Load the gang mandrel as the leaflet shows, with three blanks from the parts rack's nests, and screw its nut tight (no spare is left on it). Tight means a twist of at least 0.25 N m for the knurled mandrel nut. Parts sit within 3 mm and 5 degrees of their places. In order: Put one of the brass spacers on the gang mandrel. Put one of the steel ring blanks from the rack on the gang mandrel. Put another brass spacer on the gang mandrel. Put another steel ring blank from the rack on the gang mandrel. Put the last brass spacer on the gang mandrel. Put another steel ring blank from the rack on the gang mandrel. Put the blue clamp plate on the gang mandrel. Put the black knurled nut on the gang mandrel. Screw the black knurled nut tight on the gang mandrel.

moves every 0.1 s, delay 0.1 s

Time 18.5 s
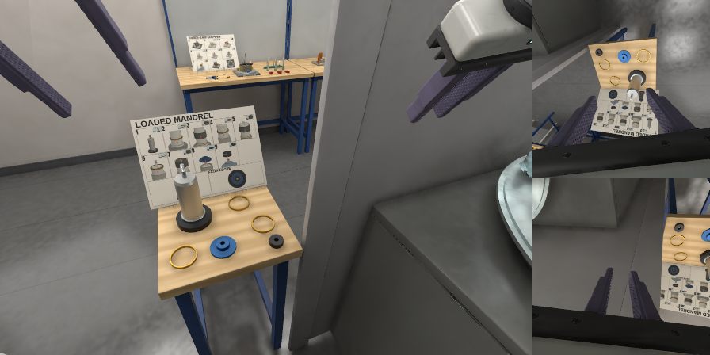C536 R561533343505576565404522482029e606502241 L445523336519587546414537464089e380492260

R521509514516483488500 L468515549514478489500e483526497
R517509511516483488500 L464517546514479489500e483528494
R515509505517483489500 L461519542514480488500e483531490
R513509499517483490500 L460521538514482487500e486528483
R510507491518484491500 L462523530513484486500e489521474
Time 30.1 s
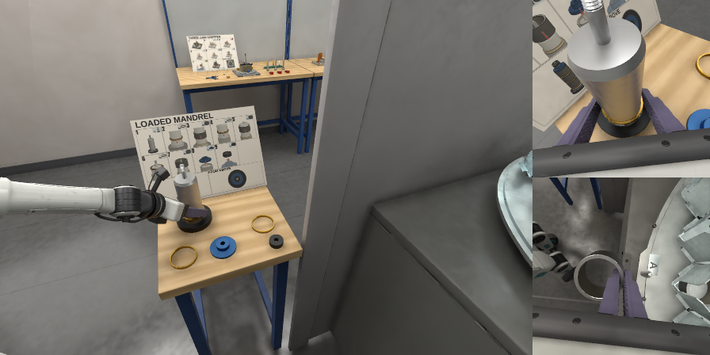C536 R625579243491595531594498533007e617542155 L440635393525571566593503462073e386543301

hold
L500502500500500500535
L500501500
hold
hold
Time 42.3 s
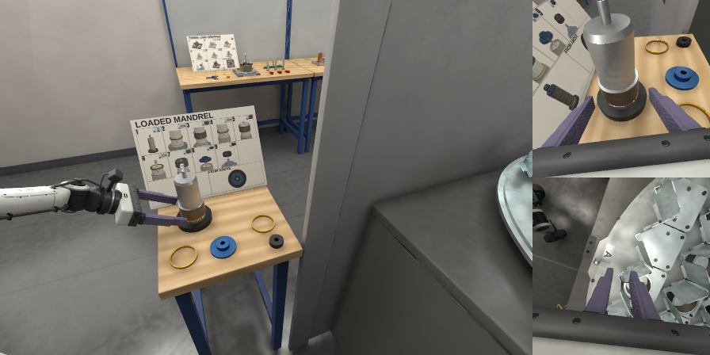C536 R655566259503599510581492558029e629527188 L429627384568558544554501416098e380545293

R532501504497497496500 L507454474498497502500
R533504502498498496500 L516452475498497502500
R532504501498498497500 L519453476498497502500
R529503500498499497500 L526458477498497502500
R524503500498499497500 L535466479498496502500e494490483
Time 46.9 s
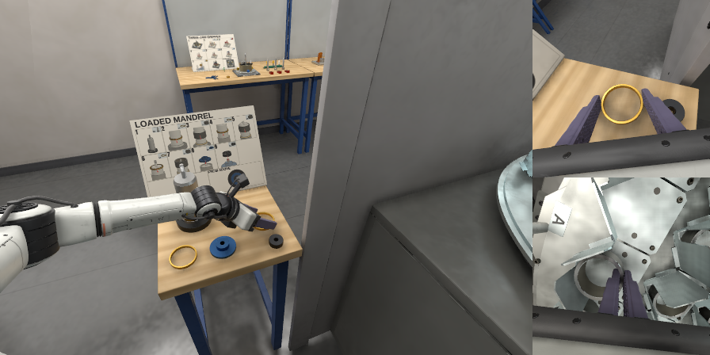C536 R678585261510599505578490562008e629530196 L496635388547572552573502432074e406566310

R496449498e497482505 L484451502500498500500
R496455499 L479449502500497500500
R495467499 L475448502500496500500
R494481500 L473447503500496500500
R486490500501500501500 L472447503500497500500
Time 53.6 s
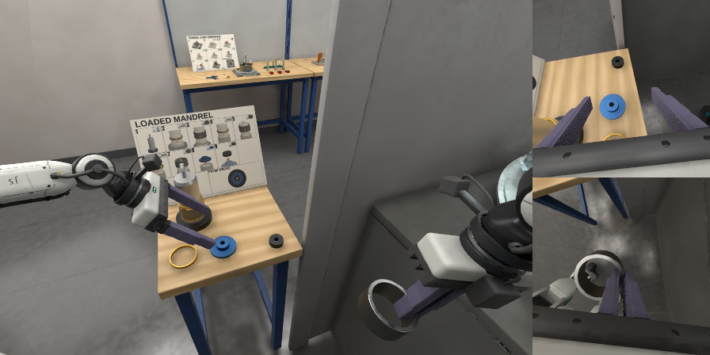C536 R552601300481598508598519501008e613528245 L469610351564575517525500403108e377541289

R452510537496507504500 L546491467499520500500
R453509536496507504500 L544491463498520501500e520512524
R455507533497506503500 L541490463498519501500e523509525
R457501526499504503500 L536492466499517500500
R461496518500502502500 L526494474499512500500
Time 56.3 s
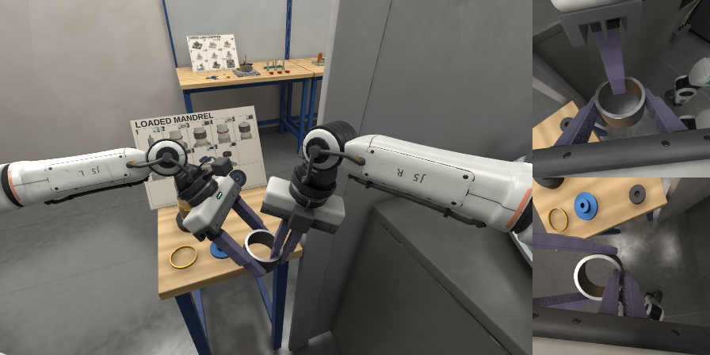C536 R506603324476597503596524486008e574533272 L498604328563576485480497402076e391549304

R500499499 L500499500
hold
hold
hold
hold
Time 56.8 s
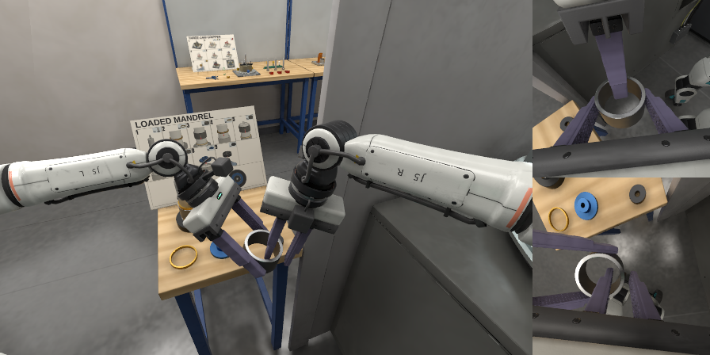C536 R506603324476597503596524486030e574532272 L498604328562577485480497402076e391549304

hold
R501500500
hold
R502496500
R504489499
R508481498
R513475497
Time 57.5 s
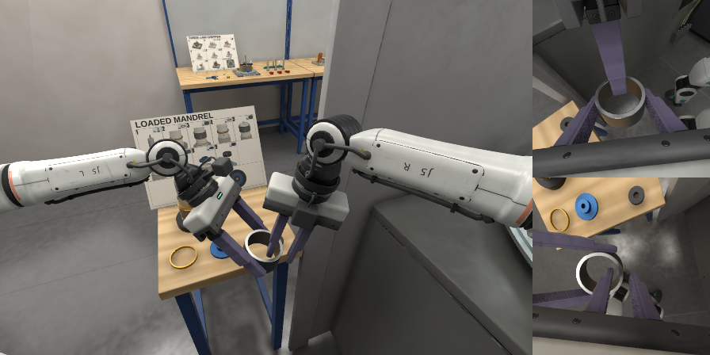C536 R508599324476597503596524486030e576530271 L499604328563576485480497402076e391549304

R524477494 L496493503500498499500
R543491488 L490482509501495498500
R555501483501499500500 L482471516501491496500
R556502477502497499500 L473463521501488495500
R552499471503495498500 L467461526502486495500
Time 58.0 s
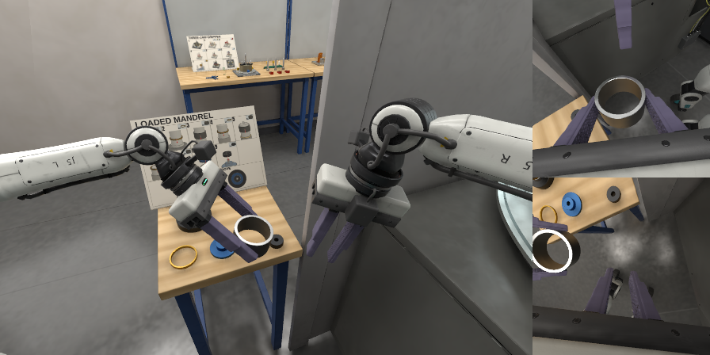C536 R532593316476597505596524488030e597527260 L490593334568573494493499400076e383544297

R549496466504493497500 L465464530502485494500
R548494463504493496500 L465472536501485494500
R548493462504493496500 L464482541501486495500
R548493463504492497500e533496449 L464492545502487495500
R548494463504492497500 L465501547502487495500
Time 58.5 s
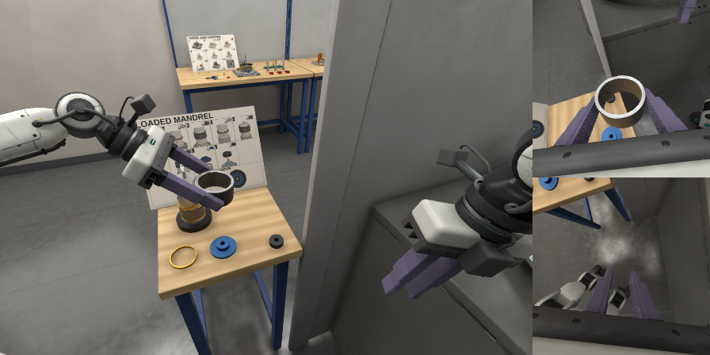C536 R559590297481597511598519503030e620525234 L470580355574565516520501402076e375537286

R548494463504493496500 L466506547502488496500
R548493463504493496500 L467507548502490497500
R548492463504492497500 L467506548501491498500
R549492463505492497500 L467505547501492498500
R549493463505493496500 L469504544501493498500
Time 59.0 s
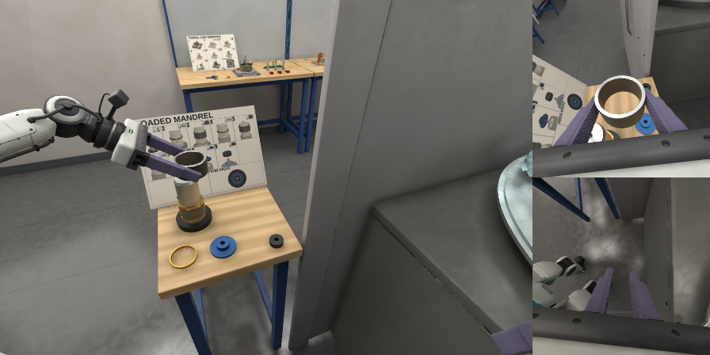C536 R586586276484597519598512518030e630529199 L451584381574560531538501407076e378540290

R548493463504493496500 L472503539501493498500e512507517
R548493463504493496500 L480501528501495498500e509503511
R548492462504493496500 L491500513
R547491462504492497500 L499499502
R547491463505492497500
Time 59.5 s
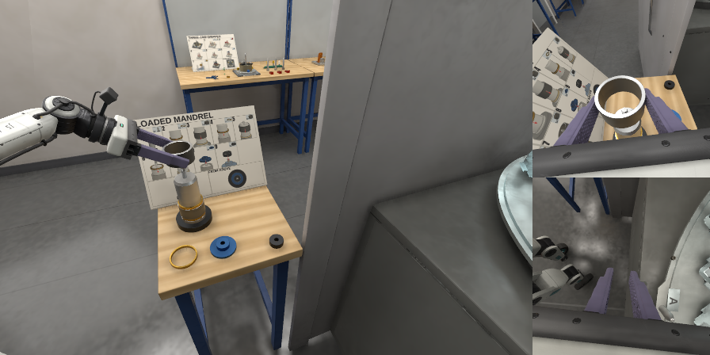C536 R613582256487596527594504533030e624536167 L442585394573558536544501410076e383543296

R545492464505493497500
R540493467504494497500e484511474
R530495476502496497500e490509485
R515498489
hold
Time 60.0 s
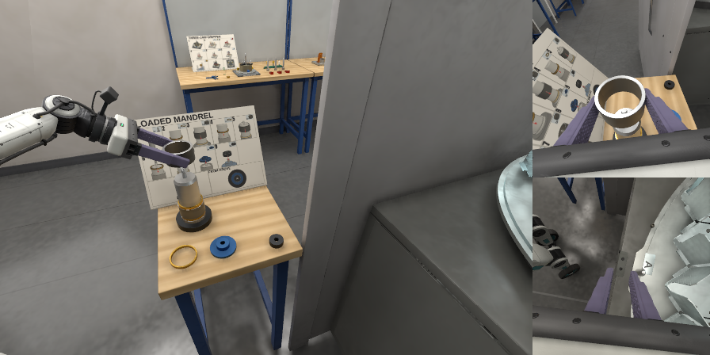C536 R631579242489594532591497541030e617540154 L442585394573558536544501410076e382543296

hold
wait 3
L500498500
hold
L500498499
hold
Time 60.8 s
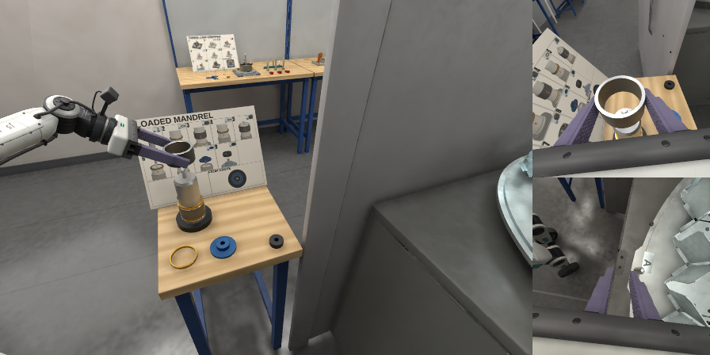C536 R631579242489594531591497541030e617540154 L443585394573558536544501410076e382543296

R500500499
L500499500
L500506499501499500500
L500515499
L500525499
L500531499
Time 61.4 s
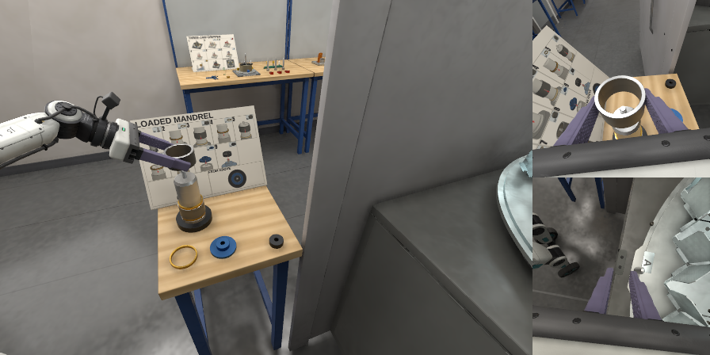C536 R631579242489594532591497541030e617540154 L443592393572558537545502411076e382544296

L500526499
L499516499
L500511499
L500511500
L500518500
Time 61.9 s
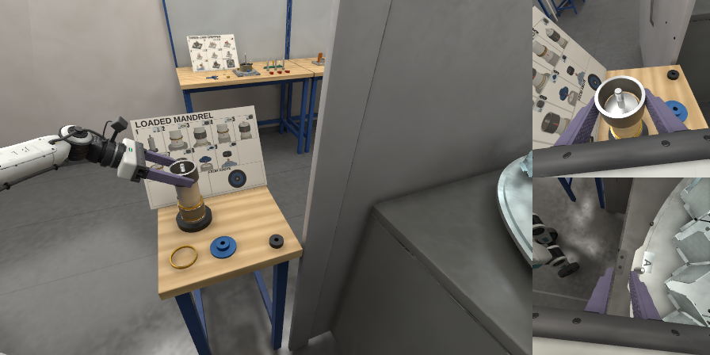C536 R631579242489594532591497541030e617540154 L443602393572558538545502411076e383547297

L500527500
L500534500
L500536500
L500526500
L500513499
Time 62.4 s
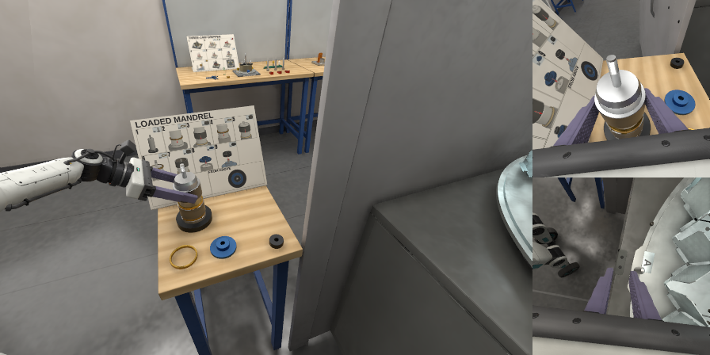C536 R631579242489594531591497541030e617540154 L443619393573558537545502410076e387555299

L500503499
hold
hold
R508496498498497498500 L500500499500501500521
R517491495496494496500 L500501499
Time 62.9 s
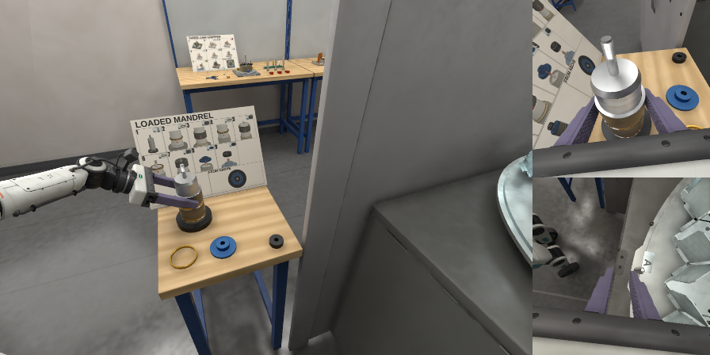C536 R631579242489594531591497542030e618540155 L443621393572558537545502411076e388555299

R524487492495493494500 L500500500500500500500
R529486488494491493500 L500500499
R531485488493491492500
R531485490493491492500 L497500498
R532486491494492493500 L484499494
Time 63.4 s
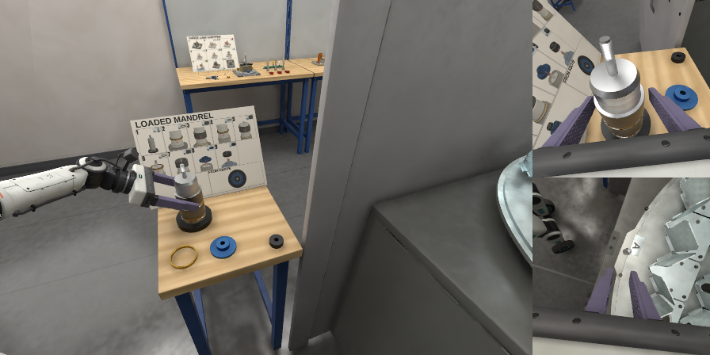C536 R646571237497598519582491556030e622537163 L443621393572558537544502410097e387555299

R533488492494494493500 L470499486500501500500
R534491493494496494500 L460498473500504501500
R536493495495498495500 L458498461500509503500
R536497496496500496500 L473499450499517505500
R536500497497501497500 L494504444499524506500
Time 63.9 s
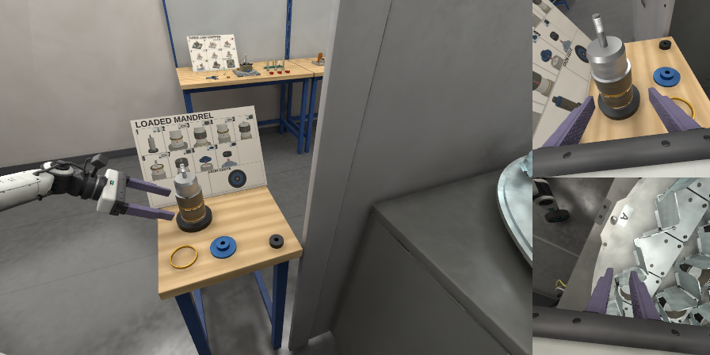C536 R665565233505599510576490564030e626533172 L424620379574561530535504406097e379547290

R536502499498502498500 L518513450499526507500
R535503500498504498500 L536519462498526507500
R532503500498504498500 L544521476498525506500
R527503500498503498500 L540519487499521506500e522519524
R516501500 L523511495499511504500e515509516
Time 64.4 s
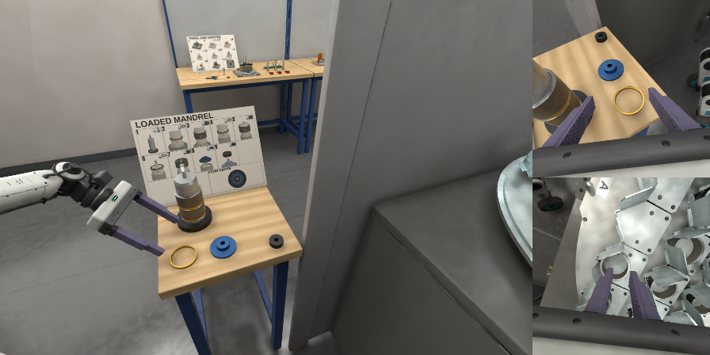C536 R683566232507600505579491561030e628531182 L439628358571570494488503401097e384552296

R506500500 L507503499500503501500
L500500499
hold
R500502500 L500501500500500500491
R502511501 L500506499
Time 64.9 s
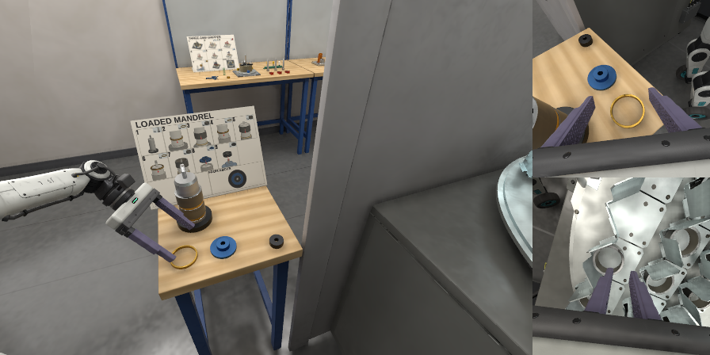C536 R686567232508600504579491560030e628531183 L443630358569571489482503402097e385553297

R503522501501500499500 L499511497499500500500
R505533502 L500515495
R506540501 L500518495
R506542501 L500518497
R504539500 L500516499
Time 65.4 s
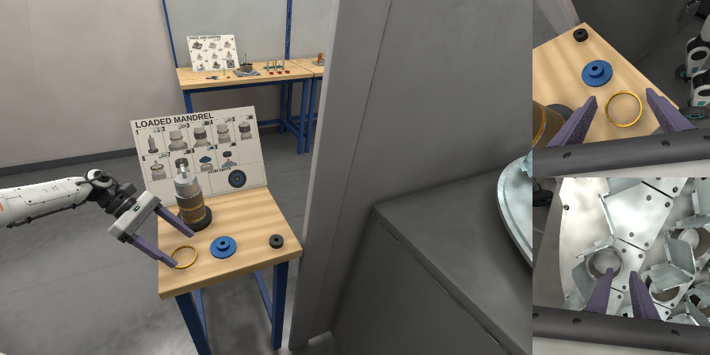C536 R689583233509599505579490560030e628535180 L443637356569571489482502402088e387557298

R503529499 L500512499
R501516500 L500508500
R501507500 L500504500
hold
hold
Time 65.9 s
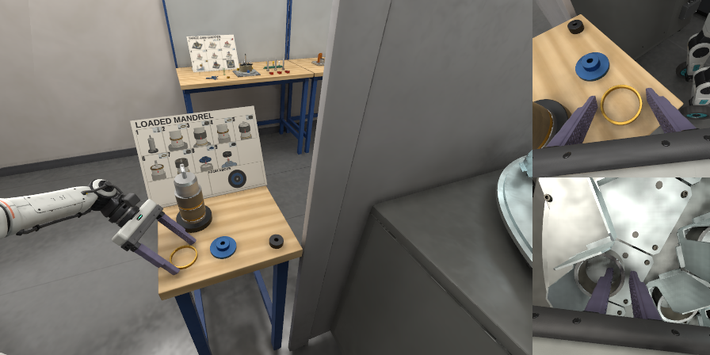C536 R690594233509599505579489560030e628536178 L443642355569571489482502402088e388559298

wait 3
L499501500
hold
hold
R499500500500501499470 L500501501499500500473
hold
R500500501500500500500
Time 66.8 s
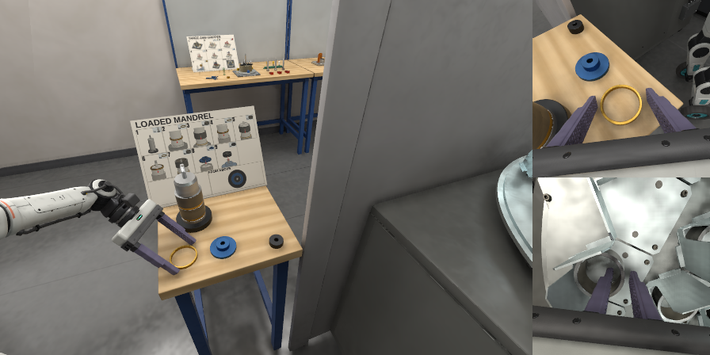C536 R690594233510599505580489559030e627536178 L443642356570571488482502402086e388559299

L500501499
L500501499500500501500
hold
R500500498
hold
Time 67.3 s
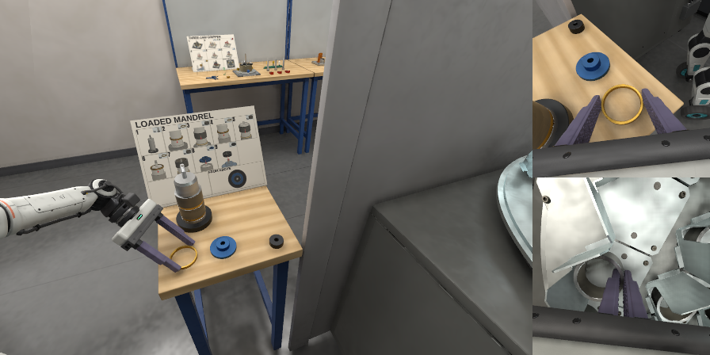C536 R690594233510599505580489560008e628536178 L443642356569571489482502402074e388559298

R500493498 L499496499
R500481498499500500500 L499487499
R498465498 L500472502500498500500
R496453498 L500459505500495499500
R496451498 L499449506500491499500
R497455498 L499443507500488500500
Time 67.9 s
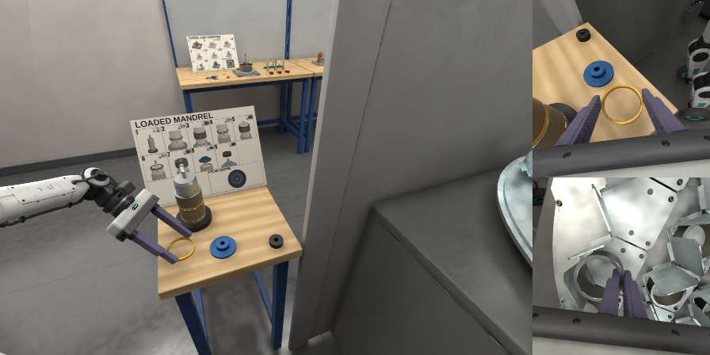C536 R689578232510599505580489560008e628533181 L442628357569572493488502401074e381549293

R495465499 L500439509500486500500
R492476500 L500438509500485499500
R478486500500498501500 L500439512500485499500
R455494501502495502500 L500440518499484499500
R442500505503493502500 L500453531499483499500
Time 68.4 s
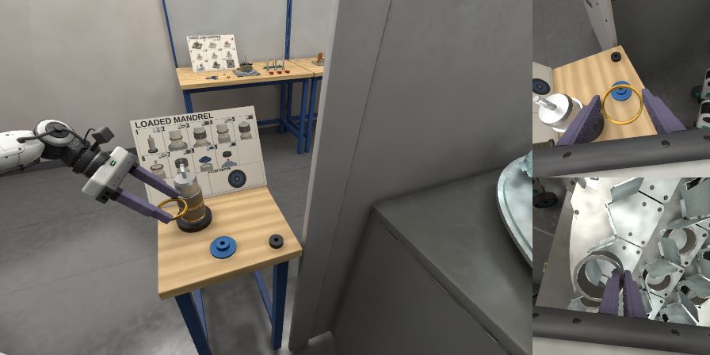C536 R681564232510599506578489561008e627532177 L442594362568572513516502401074e374536283

R439503513504491503500 L500474548500483499500
R443505527504490504500 L500493560500483499500
R451506542504490504500 L499505562500485500500
R459506552505490504500 L499514548501489500500
R464505557505489504500 L500524525501493501500
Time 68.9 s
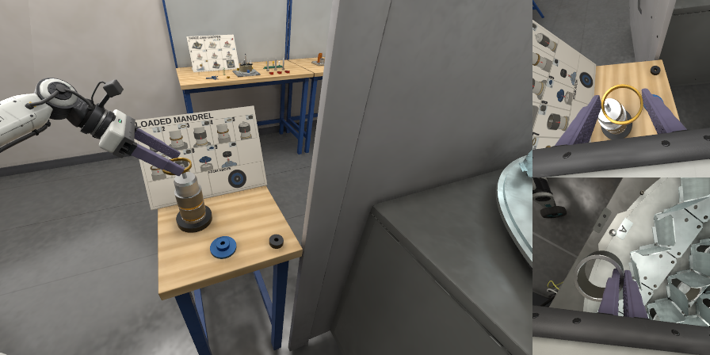C536 R651567246505599515567486573008e626534174 L442586389563572531544500410074e384545298

R465504558505489504500e507493533 L499528509
R466503557505490503500 L500527502e500502499
R469503554505490503500 L500519500
R473505548505491503500 L500507500
R481502534504494502500 L500502499500500500500
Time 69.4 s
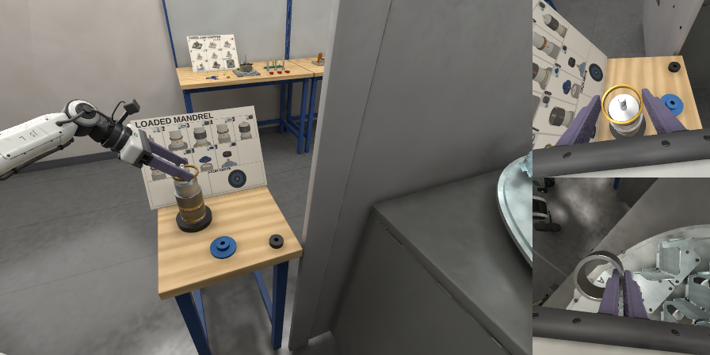C536 R634570277495597523553483583008e630531193 L442598394561572534548501412074e385547298

R491500515
hold
hold
hold
L499502499501500500500
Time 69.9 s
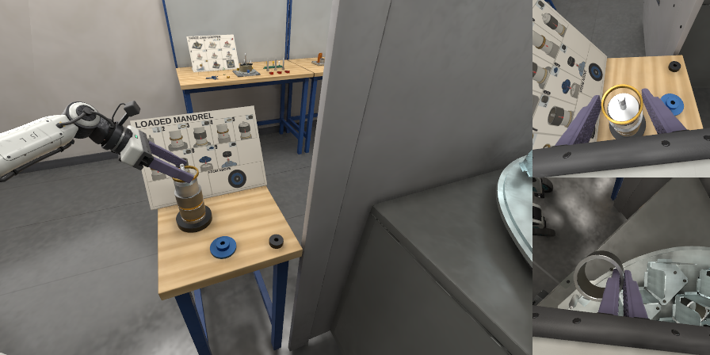C536 R630570284494596526550481585008e630531196 L442598394561572534548501412074e385547298

L497505498
L497508498
L499509499
L500509500
L500509500
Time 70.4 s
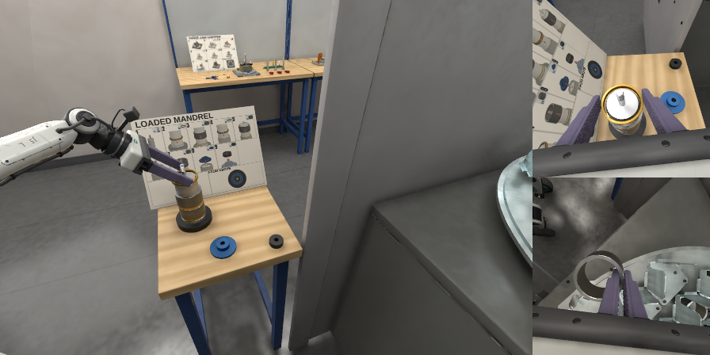C536 R630570284494596526550481585008e630531196 L441601393561571535548502412074e384548297

L499509501
L499507500
L500503500501500500500
L500501500
hold
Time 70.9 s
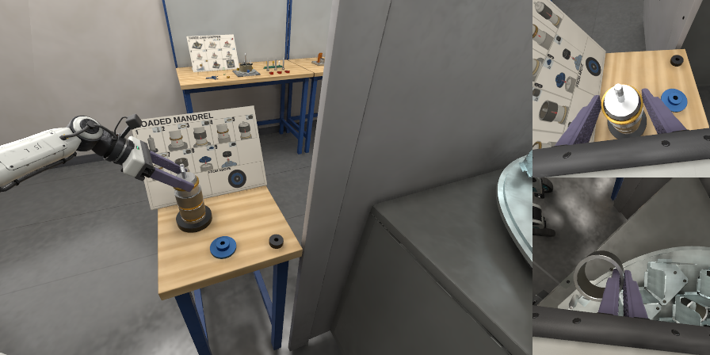C536 R630570284494596526550481585008e630531196 L441605393561571535548503412074e384548297

hold
L500509500
L500516500
L499515500
L499509500
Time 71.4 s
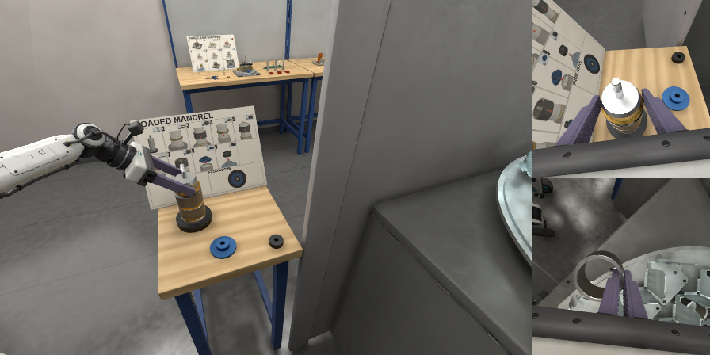C536 R630570284494596526550481585008e630531196 L441611393561571535548502412074e385550298

L499504500
hold
hold
L499502500500500500534
hold
hold
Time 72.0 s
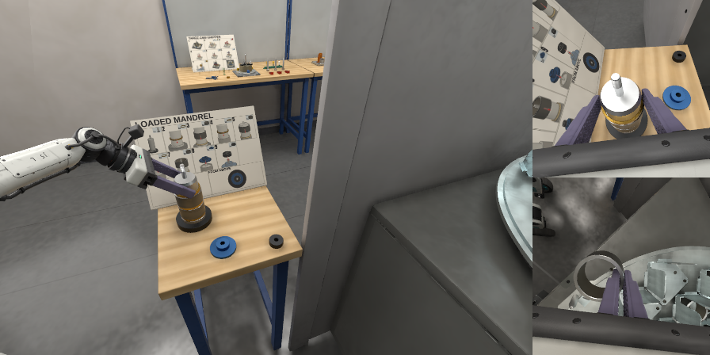C536 R630570284494596526550481585008e630531196 L441611393561571535548502412099e385551298

hold
L501499500
hold
hold
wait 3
L497499498
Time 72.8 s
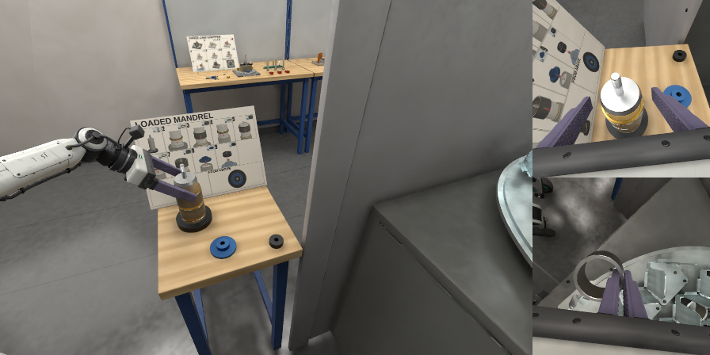C536 R630570284494596526550481585008e630531196 L441611393561571535548502412108e385551298

L485499492
R497499501 L471499483500501500500
R486504506498505501500 L464499469499504500500
R473511511496510503500 L467499458499508500500
R461517516494514504500 L487502449498514500500
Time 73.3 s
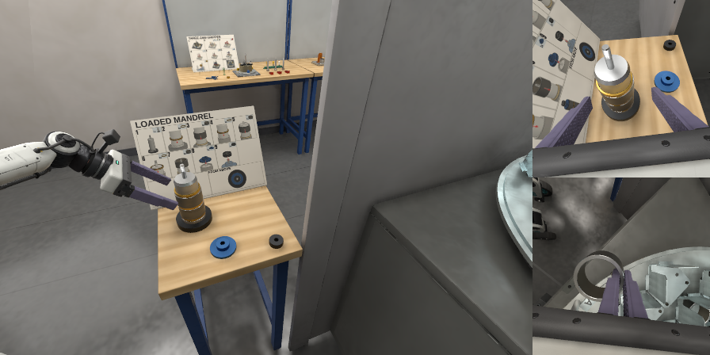C536 R624573286494597524557484581008e630531200 L427610380563571531543502410108e377542288

R453520519493517504500 L510506442497518500500
R450521520493518504500 L532508448497517500500
R449520519493519505500e493499537 L546508457498515500500
R449520520494519505500 L552507464498513500500
R450519521494518505500 L552505470498511500500
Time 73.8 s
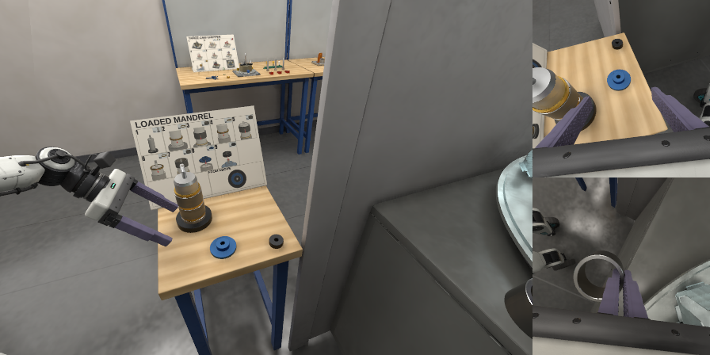C536 R597585297493599513582498557008e626532220 L445614354568573509515499401108e374537284

R450520521493518505500 L553501473498510500500
R450519521493519505500 L555497475499510500500
R449520521494519505500 L556494477499509500500
R449520520494518505500 L557491477499508499500
R448520520494518505500 L556490477499508499500e519521521
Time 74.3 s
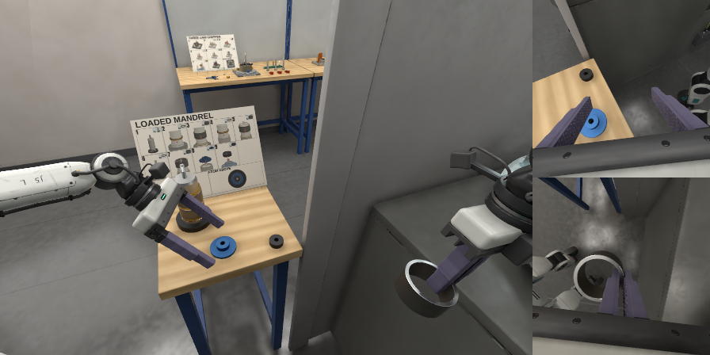C536 R568597308487599503596511524008e614536244 L476612341568573495497496400108e380548292

R447520520494519505500 L556489477499508500500e523519524
R448518519494518504500 L556488477499507500500
R450515518495516504500 L554488477499507500500
R454507516497512504500 L549489479499507500500
R458500513499507503500 L541491482499505500500
